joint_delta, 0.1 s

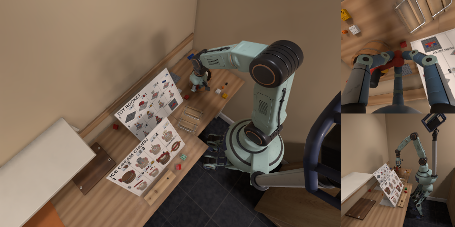R joints 36 10 120 5 43 -51, 312 -234 999, -1 -2 -100, 98 21 -1, 20, tips 0 -18 146, 15 9 146, -16 10 146. Torso joints 280. Base. Camera 306 299 1861, 13 -35 -93, -97 -24 -4

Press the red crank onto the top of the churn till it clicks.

R569541429501534417485t500512495i484494492m517493491 B500500500
